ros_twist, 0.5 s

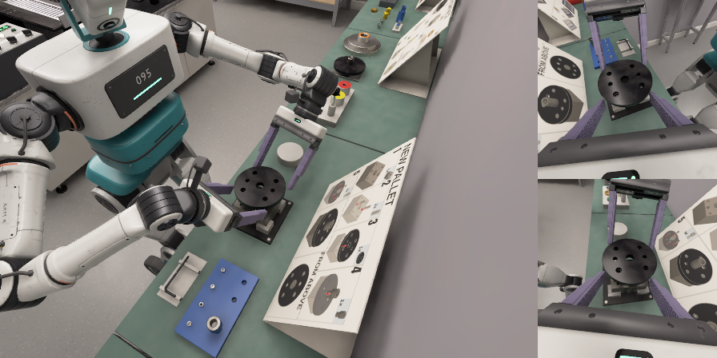R 469 -94 103, 17 67 -72, 97 -24 0, 103. L 495 18 104, -16 -67 -72, -97 22 1, 103. Base. Camera 710 -409 695, -29 54 -79, 89 46 -1

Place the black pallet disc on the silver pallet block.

right_twist: {linear: {x: -0.001, y: -0.024, z: -0.027}, angular: {x: 0.00, y: 0.00, z: -0.04}}
right_gripper: {position: 0.100}
left_twist: {linear: {x: 0.003, y: -0.023, z: -0.026}, angular: {x: 0.00, y: 0.00, z: -0.04}}
left_gripper: {position: 0.100}
cmd_vel: {linear: {x: 0.000, y: 0.000}, angular: {z: 0.000}}
